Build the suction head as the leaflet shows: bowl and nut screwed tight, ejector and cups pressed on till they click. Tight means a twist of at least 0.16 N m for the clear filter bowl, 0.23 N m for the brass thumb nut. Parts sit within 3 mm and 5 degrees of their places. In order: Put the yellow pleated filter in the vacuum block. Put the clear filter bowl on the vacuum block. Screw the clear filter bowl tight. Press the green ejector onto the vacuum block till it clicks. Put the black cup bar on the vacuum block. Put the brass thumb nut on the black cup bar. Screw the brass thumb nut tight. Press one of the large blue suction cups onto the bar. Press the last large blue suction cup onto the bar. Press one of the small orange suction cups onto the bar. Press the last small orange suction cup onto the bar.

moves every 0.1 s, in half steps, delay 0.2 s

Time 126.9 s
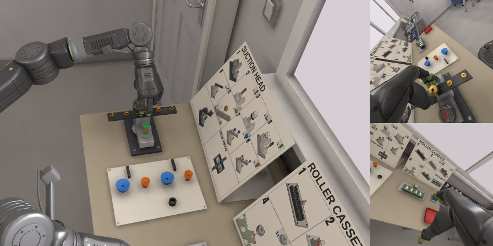C548 R485665308500600499600500507096t515488623i521606624m504606625r487607622l472604602e443669249 L491709449500600500466500594024t514475625i524436625m506435625r490457555l478458551e415679457

L498498499500474500500t501501500i500497500m500497500
L498498499500450500500t501503500i500496500m500496500
L496496500500424500500m500497500
L496496500500404500500t500501500i500497500r500501501l500501501e423498541
L497496498501398498500m500499500r500501502l500500503
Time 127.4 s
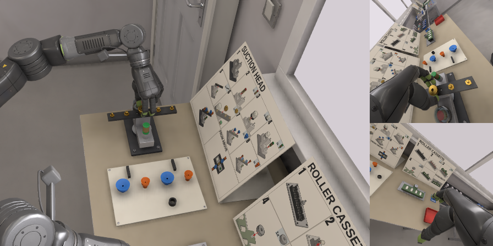C548 R485665308500600499600500507096t515488623i521606624m504606625r487607622l472604602e443669249 L491709450499600500436499577031t515477625i524432625m506431625r490457555l478458551e404681464

L499496495501402498500r500501505l500501504
L500500496500402500500m500499500r500501504l501503504
L501496498501402498500r500503504l501502505e492480498
L499494497501400498500r500501505
L498494496500396500500
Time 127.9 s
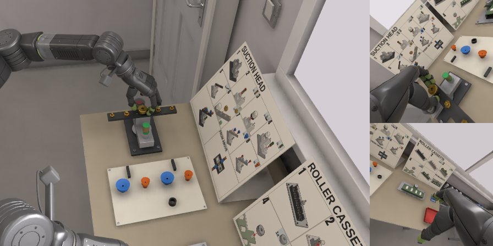C548 R486665308500600499600500507096t515488623i521606624m504606625r487607622l472604602e442669249 L491709449499600500400499494032t515477625i524430625m506430625r490459561l478461556e393678469

L499494497500392500500r500499503l500500502e549458466
L499496497500390500500r500500502
L498496499500386500500
L498498499501388503500e580474437
L498498499501386503500
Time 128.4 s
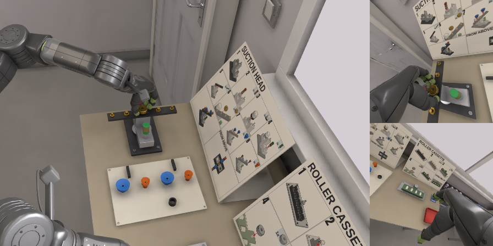C548 R485665308500600499600500507096t515488623i521606624m504606625r487607622l472604602e443669249 L491709449501600499451499413032t515477625i524430625m506430625r490460566l478461560e406669460

L498500496501386503500e580474417
L496500495501390503500e577476410
L496494495501400503500e567478407
L496496495499418502500e553478411
L498494496500454500500
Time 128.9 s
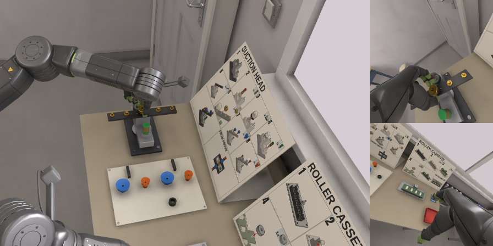C548 R485665308500600499600500507096t515488623i521606624m504606625r487607622l472604602e443669249 L491709449500600499548500412032t515477625i524430625m506430625r490460566l478461560e425663439

L498492499501486498500
hold
hold
hold
hold
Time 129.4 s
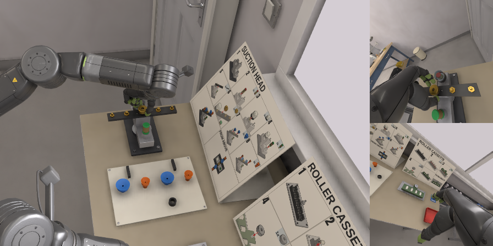C548 R485665308500600499600500507096t515488623i521606624m504606625r487607622l472604602e442669249 L491708448500600500565500424032t515477625i524430625m506430625r490460566l478461560e429661432

L498500496
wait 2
Lt500499500
L497498501500502500500t500494500i500505500m500504501
L497498501500504500500
L498498499500506500500t500494500i500505500m500505500
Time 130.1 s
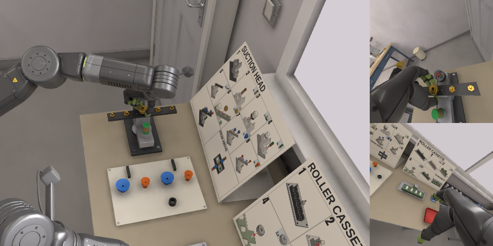C548 R485665308500600499600500507096t515488623i521606624m504606625r487607622l472604602e442669249 L491709448500600500565500424032t515477625i524430625m506430625r490460566l478461560e429661432

L498498499500506500500t500499500i500505500m500506500
L498498499500508500500i499501500m500506500
L497498498500514500500t500496499i499502499m500501499
L498498499500534500500t500490498i499504499m500502498r500500498l501500498e478482515
L498498499500558500500t500488497i499505499m500503498r500500497
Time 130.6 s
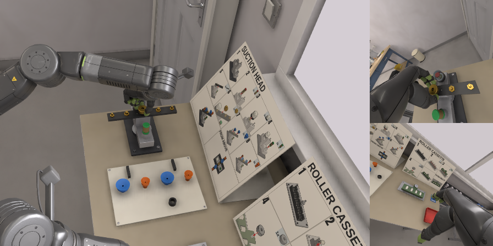C548 R485665308500600499600500507096t515488623i521606624m504606625r487607622l472604602e443669249 L491709448500600500560500420023t515474625i524434626m506436626r490460566l478461560e427660434

L497496501501582498500t500491498m500503499l501500497
L497496501498600499500r500500497l501500497
L497498501498608499500r500500497e428522585
L498498499500612500500t500490497i500505498m500504498r500500497l501500498
L498498499500610500500t500489497i500506498m500505498r500500497l500500498e429558579
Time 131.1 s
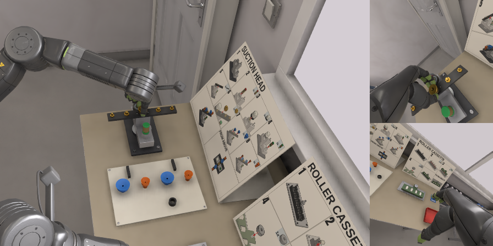C548 R485665308500600499600500507096t515488623i521606624m504606625r487607622l472604602e443669249 L491709449499600499493499400022t515472625i523434626m506435625r490460562l479461556e411658450

L499498497498610499500t500488497l500500498
L499498497498608499500r500499497l500500498
L498496496501606498500l500499498
L498496496501602498500t502488497
L499496497500598500500e480524514
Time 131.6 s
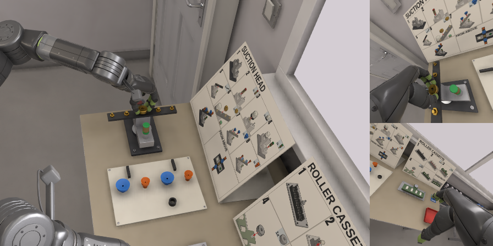C548 R485665308500600499600500507096t515488623i521606624m504606625r487607622l472604602e443669249 L491709449499600500411499454021t514471624i524435625m506435625r491460558l479461553e395672466

L498496499498592499500r499499499l500499499
L497496498499592497500
L497496498501596498500e541530493
L498496496500600500500r500498499l500499499
L498498496500602500500
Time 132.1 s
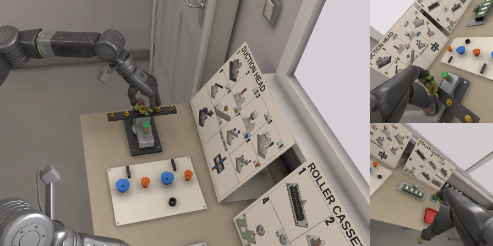C548 R485665308500600499600500507096t515488623i521606624m504606625r487607622l472604602e443669249 L491709450500600500408500540021t515471624i524435625m506435625r490459556l478459551e396679468

L498496496500594500500
L498496496500576500500
L496496495500546500500
hold
hold
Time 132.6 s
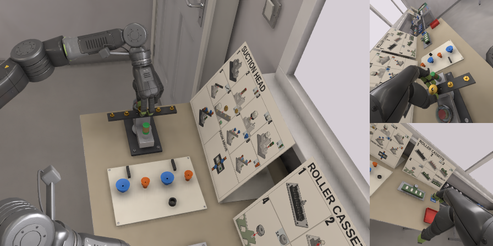C548 R486665308500600499600500507096t515488623i521606624m504606625r487607622l472604602e443669249 L492709450500600499465501594021t515472625i524435625m506435625r490457556l478458551e414680457

hold
L498496496502498501500t501491498i499504499m500503499
L498498496502494501500t500497500i500501500m500501500
L498498496503492499500t500501500i500499500m500499500
L498498496503488499500t500501500i500498500m500498500
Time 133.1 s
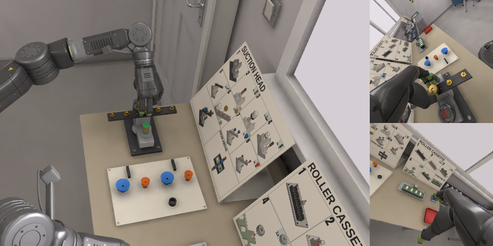C548 R485665308500600499600500507096t515488623i521606624m504606625r487607622l472604602e442669249 L492709450500600499468501595022t515472625i524435625m506435625r490457556l478458551e414680457

L498498496502468501500t501501500i500497500m500498500
L498498499502444501500t501501500i500497500m500497500
L497498501500422500500t501503499i500496500m500496500e432500542
L497496498500408500500
L495496497500402500500r500501502l500501501
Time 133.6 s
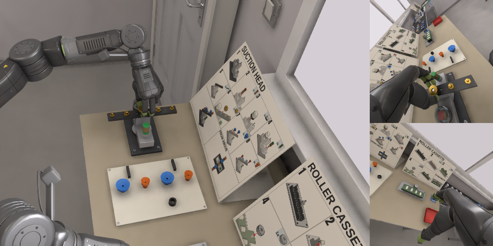C548 R485665308500600499600500507096t515488623i521606624m504606625r487607622l472604602e442669249 L492709450499600501439499579028t515475625i524432625m506432625r490457556l478458551e403681465

L498496496501402498500r500502504l500501503
L500496496501402498500t500499500r500503505l501502506e471484506
L500498496498402499500r500501506l500501504
L499496497498402499500m501500500
L499496497500396500500r500500504l500500502
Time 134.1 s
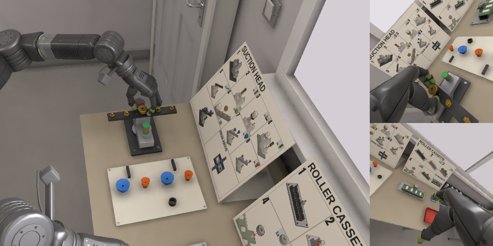C548 R485665308500600499600500507096t515488623i521606624m504606625r487607622l472604602e443669249 L491709449499600500400499501033t515477624i524430625m506430625r490460560l478460555e393678468

L498494499502390501500r500500502e552460465
L499494497502388501500r500500502
L499496497502388501500l501500502
L498500499501386503500r500500501e583468432
L498498499501386503500
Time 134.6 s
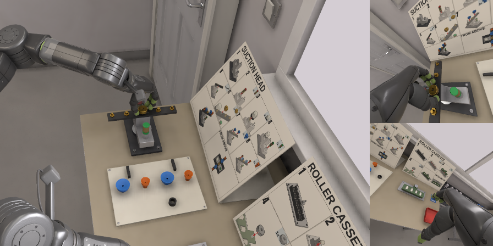C548 R485665308500600499600500507096t515488623i521606624m504606625r487607622l472604602e443669249 L491709449500600499444499417032t515477624i524430625m507430625r490459565l478460557e407670459

L497496498501388503500l500501501e580476417
L495498497499392502500e573476413
L496496495500402500500e565478411
L498498496502420501500e552482413
L498496496502456501500
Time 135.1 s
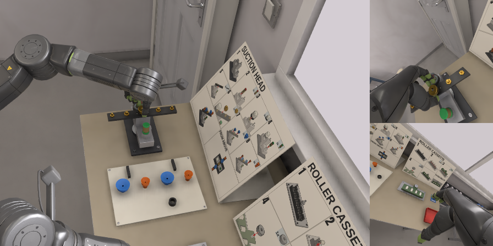C548 R485665308500600499600500507096t515488623i521606624m504606625r487607622l472604602e443669249 L491709449500600499549499413032t515477624i524430625m507430625r490459566l479461560e425663438

hold
L496498500
L497498501
Lt500497500i499504500m500504500
L499500497500504500500t500496500i499505500m500505500
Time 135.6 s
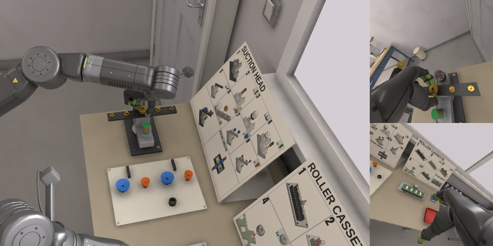C548 R485665308500600499600500507096t515488623i521606624m504606625r487607622l472604602e442668249 L491709448500600500565500424032t515477624i524430625m507430625r490459566l478461560e429661432

L498498496498506499500m500505500
L497498498498506499500t500496500i500502500m500502500
L497498498500506500500i501500500m499500500
L498498499500508500500t499500500i500501500m500502500
L498498499500518500500t500496499i499504499m500504499r500500499l500499499
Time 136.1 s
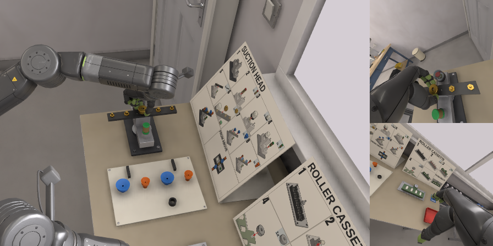C548 R485665308500600499600500507096t515488623i521606624m504606625r487607622l472604602e442668249 L491709448500600499562499422025t516473624i524433626m507434626r490459566l478461560e428661433

L498498499500538500500t500492498i499506499m500506498r500500497l501500497e474480517
L498498499501562498500t501490497i499507498m500506497l501499497
L497496501501586498500t501490498i499508499m500506498r500500497
L497498501500604500500i499507498r500500497l501499498e427502578
L498498499500612500500l500500498e426530589
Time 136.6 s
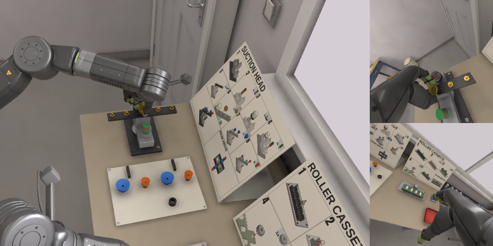C548 R485665308500600499600500507096t515488623i521606624m504606625r487607622l472604602e443669249 L491709448500600500530500405022t515472624i524434625m506435625r490459563l479461557e419656441

L498498499498610499500r500500497l500500498
L499496497498610499500r500500497l500500498
L499496497500610500500
L498496496500610500500t500489497r500499497l500499498
L498496496500604500500e450540536
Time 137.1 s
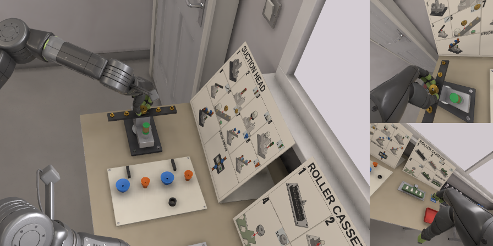C548 R485665308500600499600500507096t515488623i521606624m504606625r487607622l472604602e443669249 L490709449499600500433499426022t516472624i523434625m506436625r490460559l479460554e399666462

L498496496499600497500
L498496496498594499500r499499499l500499499
L498496496500594500500
L498496496501594498500
L498496496501596498500e549534491
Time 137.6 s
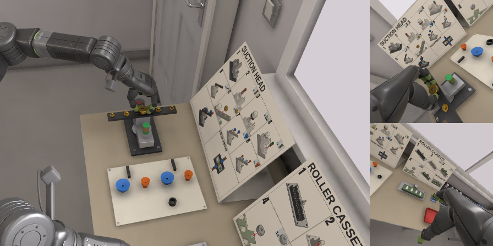C548 R485665308500600499600500507096t515488623i521606624m504606625r487607622l472604602e443669249 L491709450499600500402499519022t515472624i523434625m506435625r490458556l478458551e393675468

L498496496500602500500
L498498496498604499500
L498496496498592499500
L496496495500570500500
L496496495502536501500
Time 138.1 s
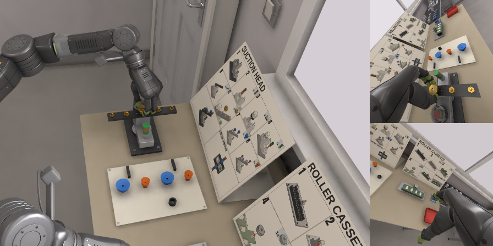C548 R486665308500600499600500507096t515488623i521606624m504606625r487607622l472604602e443669249 L492709450500600500447500585022t515472624i523435625m506436625r490458556l478458551e410680461

L496496495
hold
hold
L498496496500500500500
hold
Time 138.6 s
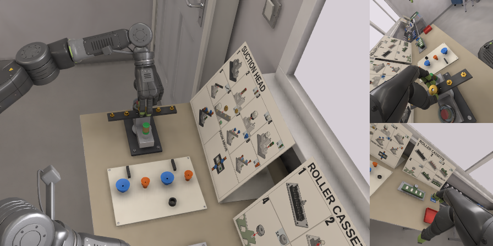C548 R485665308500600499600500507096t515488623i521606624m504606625r487607622l472604602e443669249 L492709449500600500469501595022t515473624i523435625m506436625r490458556l478458551e415680457

hold
hold
L498498496503496499500t501492498i500503499m500503499r500499500
L498498496503494499500t500498500i500501500m500501500r500499500
L495498497502492501500t500501500i500499500m500499500r500501500
L495498497502488501500t500501500i500498500m500498500r500501500
